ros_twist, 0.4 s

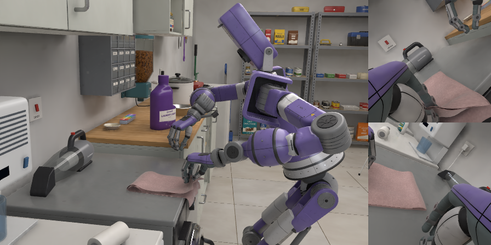R 418 99 88, 14 16 -98, 66 72 21, 6, tips 15 36 124, 21 57 125, 4 57 125, -12 58 122. L 342 308 36, 40 -15 -91, -85 31 -42, 0, tips 15 -39 125, 22 -51 126, 3 -48 126, -12 -47 122. Camera 176 1543 502, 15 -97 -21, -99 -16 2

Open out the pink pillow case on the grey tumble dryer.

right_twist: {linear: {x: 0.000, y: 0.000, z: 0.000}, angular: {x: 0.00, y: 0.00, z: 0.00}}
right_gripper: {position: 0.006}
right_thumb: {thumb_x: 0.000, thumb_y: 0.000, thumb_z: 0.000}
right_index: {index_x: 0.000, index_y: 0.000, index_z: 0.000}
right_middle: {middle_x: 0.000, middle_y: 0.000, middle_z: 0.000}
right_ring: {ring_x: 0.000, ring_y: 0.000, ring_z: 0.000}
left_twist: {linear: {x: 0.057, y: 0.005, z: 0.131}, angular: {x: 0.12, y: 0.28, z: -0.08}}
left_gripper: {position: 0.000}
left_thumb: {thumb_x: 0.000, thumb_y: 0.000, thumb_z: 0.000}
left_index: {index_x: 0.000, index_y: 0.000, index_z: 0.000}
left_middle: {middle_x: 0.000, middle_y: 0.000, middle_z: 0.000}
left_ring: {ring_x: 0.000, ring_y: 0.000, ring_z: 0.000}
